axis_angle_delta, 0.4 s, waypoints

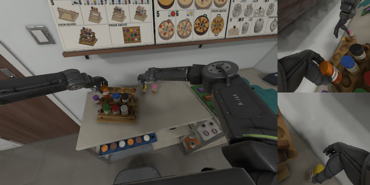R 676 -90 139, 15 4 -99, 94 30 15, 73, tips 12 -3 105, 18 82 105, 3 82 106, -11 81 102, -23 80 90. L 564 158 219, 13 -7 -99, -89 42 -15, 36, tips 13 -14 105, 17 -63 105, 3 -62 105, -11 -58 102, -23 -60 92. Base. Camera 134 -9 619, 68 -8 -73, -11 -99 0

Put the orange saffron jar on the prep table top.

right position: -3.6 3.3 4.3; rotation: 0.01 0.19 -0.98 2.6; gripper: 7.3; thumb: 0.0 0.0 0.0; index: 0.0 0.0 0.0; middle: 0.0 0.1 0.0; ring: 0.0 0.0 0.0; little: 0.0 0.2 -0.1
left position: 5.3 7.7 2.6; rotation: 0.01 0.01 1.00 9.7; gripper: 2.1; thumb: 0.1 -1.8 -0.4; index: 0.0 1.3 -0.3; middle: 0.0 0.7 -0.2; ring: 0.0 0.3 0.0; little: 0.0 0.3 0.0
base: 0.0 0.0 0.0
